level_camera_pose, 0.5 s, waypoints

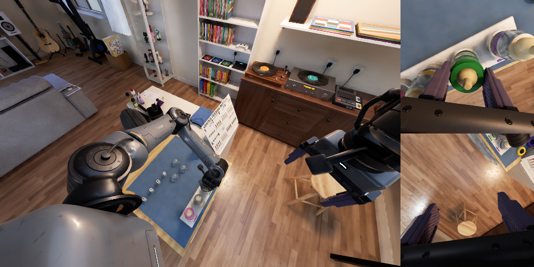R 253 313 97, 0 100 0, -42 0 91, 94. L 37 843 226, -6 98 16, 93 0 35, 51. Base. Camera 1737, 0 81 58, 100 0 0
R563578274500600500458500591094 L509711306494598516593500535051 B500500500

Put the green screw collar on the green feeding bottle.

L509711306494598516594500535066
